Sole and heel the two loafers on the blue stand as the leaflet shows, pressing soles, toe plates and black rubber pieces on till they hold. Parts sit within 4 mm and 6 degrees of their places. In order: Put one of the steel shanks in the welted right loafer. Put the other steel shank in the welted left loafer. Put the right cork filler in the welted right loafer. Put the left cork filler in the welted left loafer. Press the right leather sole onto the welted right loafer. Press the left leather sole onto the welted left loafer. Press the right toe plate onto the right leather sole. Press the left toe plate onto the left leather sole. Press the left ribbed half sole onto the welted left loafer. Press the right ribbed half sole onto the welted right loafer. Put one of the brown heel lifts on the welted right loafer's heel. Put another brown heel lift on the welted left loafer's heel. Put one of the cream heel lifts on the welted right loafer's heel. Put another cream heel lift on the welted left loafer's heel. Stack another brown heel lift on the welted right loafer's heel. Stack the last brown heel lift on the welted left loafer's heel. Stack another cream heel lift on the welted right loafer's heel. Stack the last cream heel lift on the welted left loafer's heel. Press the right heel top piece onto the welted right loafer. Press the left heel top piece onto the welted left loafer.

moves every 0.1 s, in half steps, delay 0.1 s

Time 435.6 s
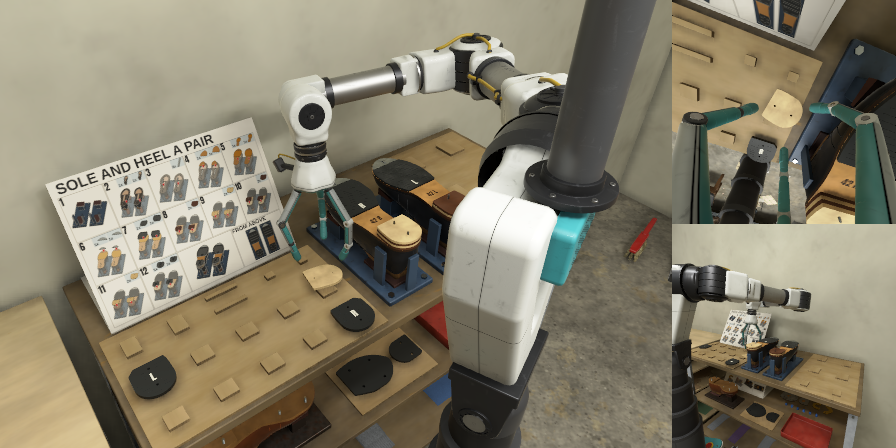C539 R496687461507599487590499545088t500450699i544526700m456525700e572609506

R509558488501500502500
R509562488
R507554489501500502500
R504542492
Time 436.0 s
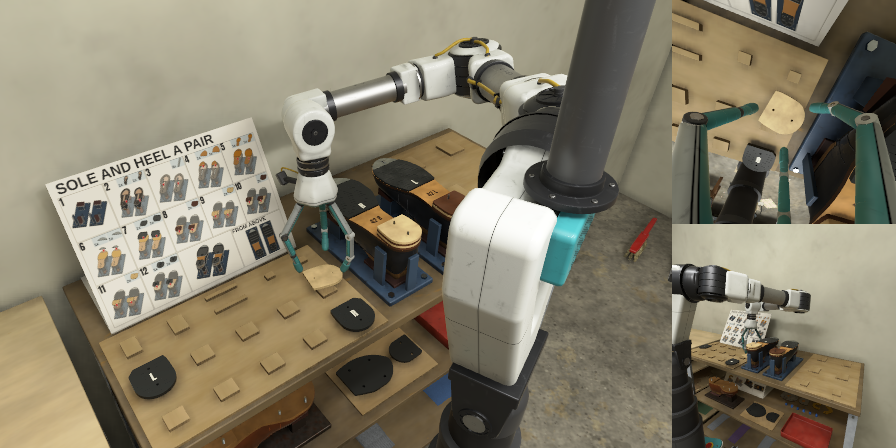C539 R498695460507599487590500544088t500450699i544526700m456525700e572611506

R502526493
hold
hold
hold
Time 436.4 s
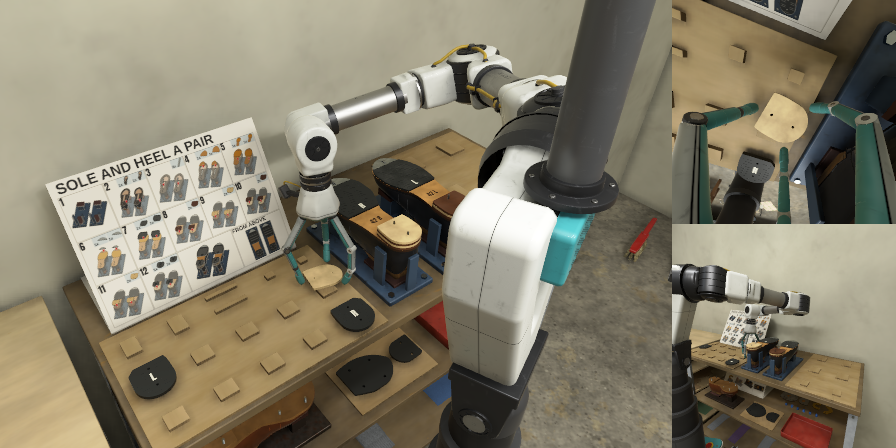C539 R498701459506599487590500544088t500450699i544526700m456525700e572614506

Rt500503500i498498500m502499500
Rt500505500i496497500m504498500
Rt500505500
Rt500505500i496497500m504498500
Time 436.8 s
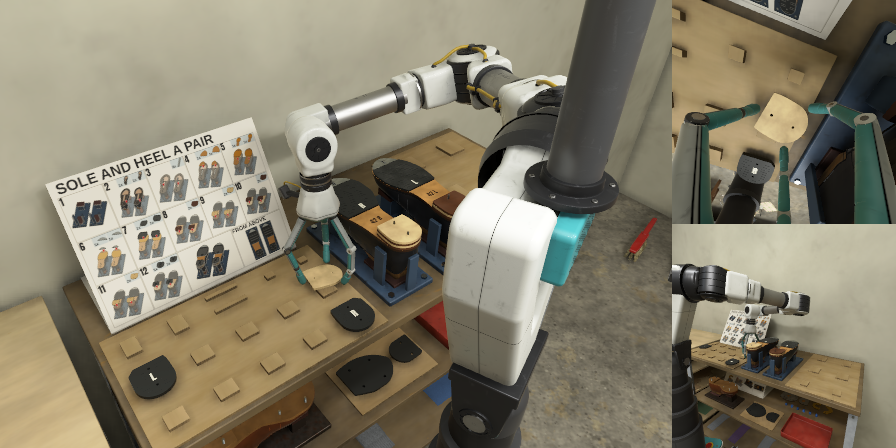C539 R498702459506599487590500544080t500454699i540523700m460523700e572614506

Rt500505500i496497500m504497500
Rt500505500i495498500m504497500
Rt500505500i495498500m504497500
Rt500500501i499500500m505498500
Rt500504500i495497499m506497499
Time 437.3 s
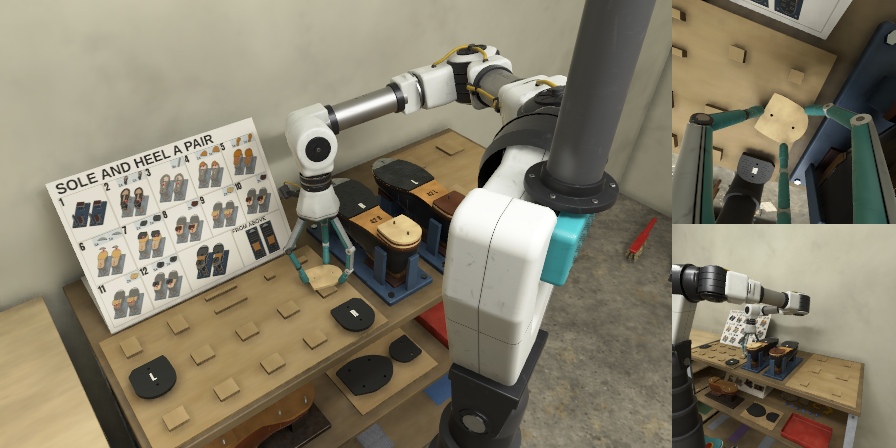C539 R498701459506599487590500544071t500459699i537521700m463521700e572614506

Rt500507498i490494498m509495498
Rt500509498i489494498m509495498
Rm509495499
Rt500505500i491495499m508495499
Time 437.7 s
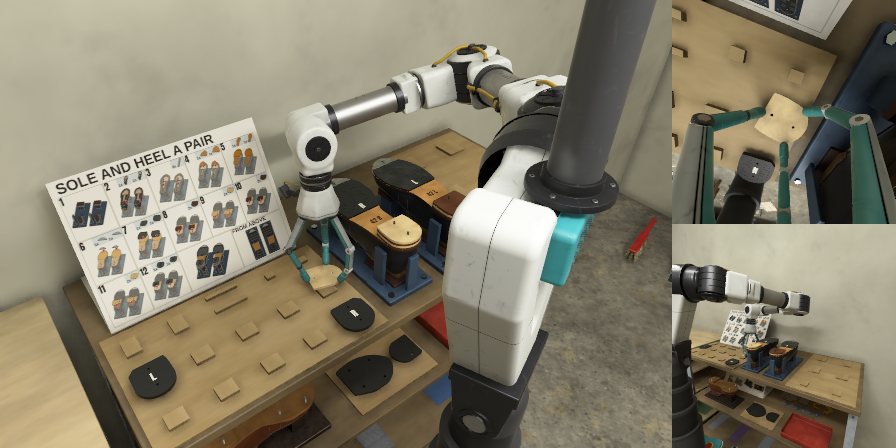C539 R498701459506599487590500544060t500465698i532518699m468518698e572614506

Rt500506500i490495499m510495499
R500502497t500507499i488494498m511494498
Rt500508499i487493498m513493498
Rt500510498i485492497m514492497
R500488497t500511498i484491496m516491497
R500466500t500512498i482490496m517490497
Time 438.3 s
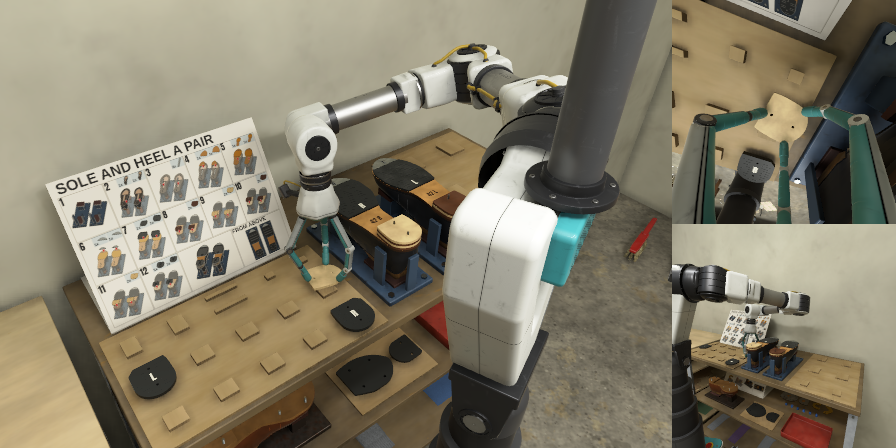C539 R498701459506599487590500544060t500465699i533518699m468519699e572614506

R498432501t500513497i481489495m518489496
R498400501t500514497i479488495m520488495
R503378500t500515496i478488494m521488494
R508368501
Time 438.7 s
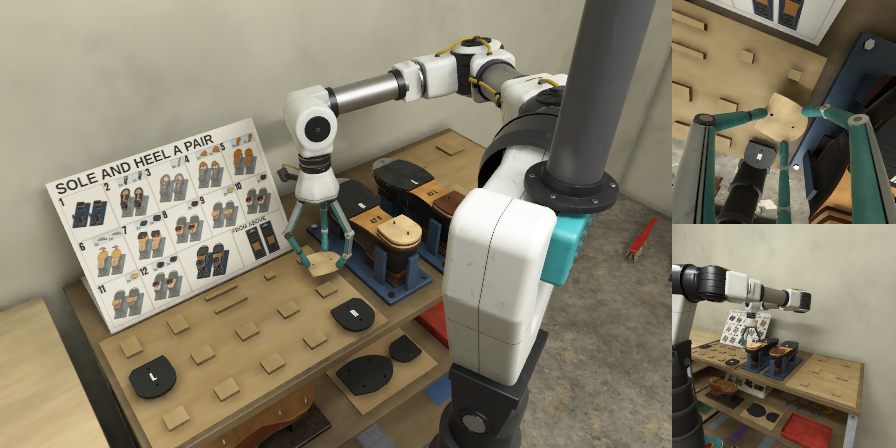C539 R498689459506599488590500544060t500465699i533518699m468519699e573610506

R526372505502508499500
R555386513505522496500
R584412520508540497500e594456503
R607440526509554495500e619462496
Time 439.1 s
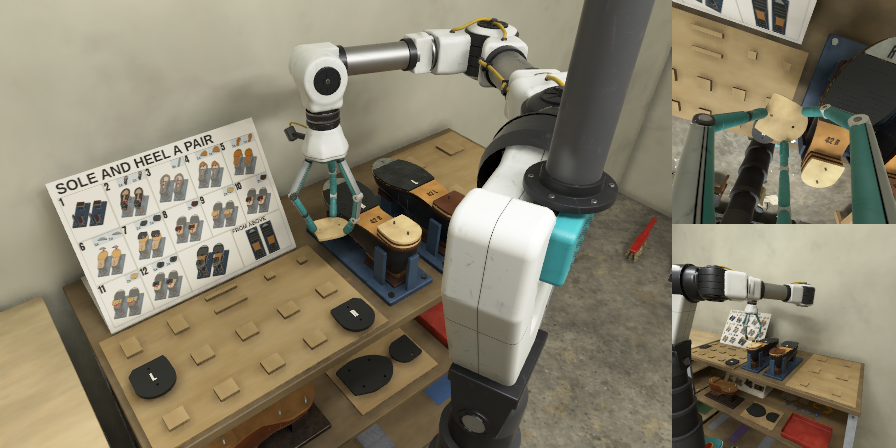C539 R505667462505599489594499534060t500465698i533519699m468519699e582601508

R616466528509562495500
R615484530509566495500
R611494528509568495500
R608496527509570495500
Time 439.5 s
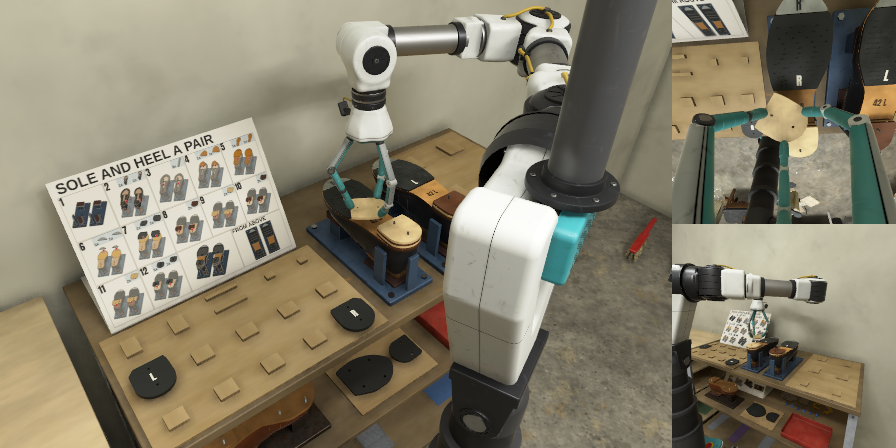C539 R523663467503600493600497501060t500465698i533519699m468519699e599597506

R607498526509568495500
R607498526509568498500
R608498527509568498500
R611498528507566499500e642484412
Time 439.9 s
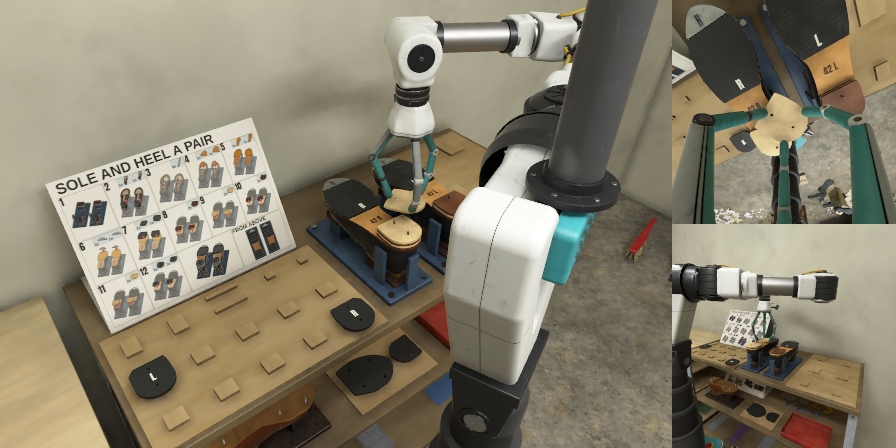C539 R544663473502600497589497455060t500465698i533519699m468519699e628593495

R607498526507560499500e631484405
R598500522506552501500e616488402
R582502520506540501500e593492412
R562508515504530499500e571492429
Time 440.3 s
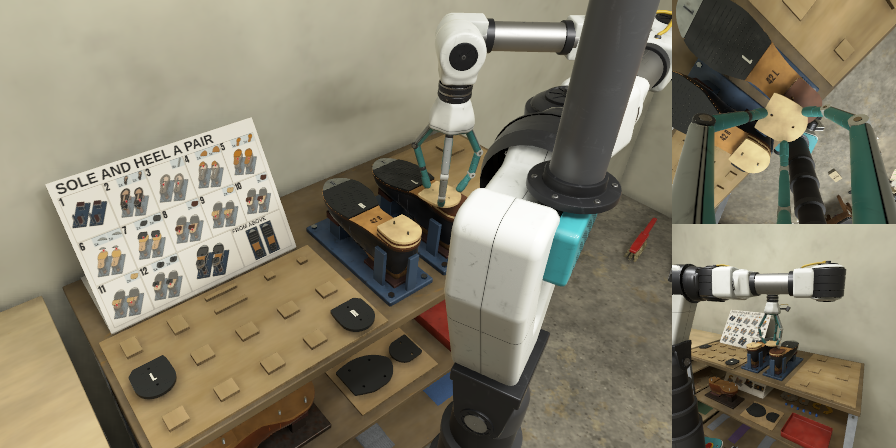C539 R559663478501600500572499431060t500465698i533519699m468519699e645591483

R543508510502518499500
R522506506502510499500
hold
R502500499
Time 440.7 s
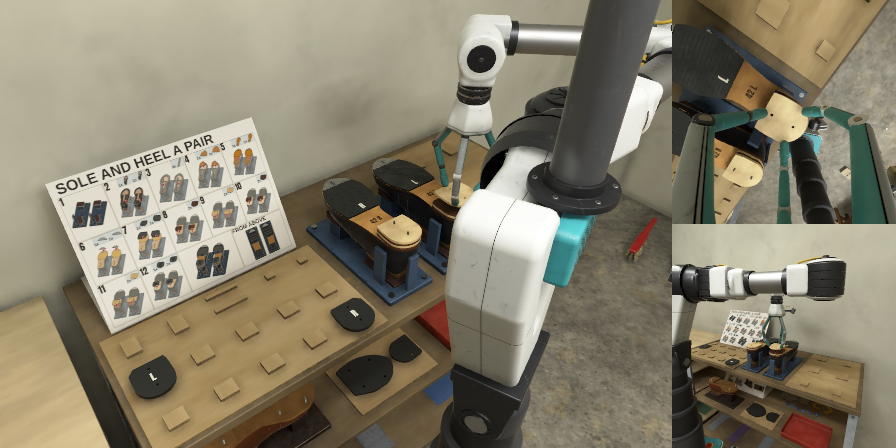C539 R567664480501600501564500423060t500465698i533519699m468519699e654590474

hold
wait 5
R498500497
R496504495
R495506497
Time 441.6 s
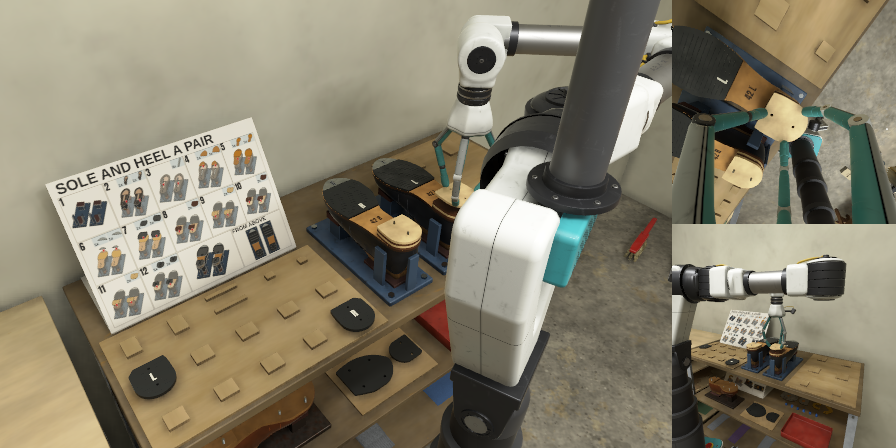C539 R567665480501600501564500423060t500465698i533519699m468519699e654590474

R498508497
R498510497
R499510498
R499510498
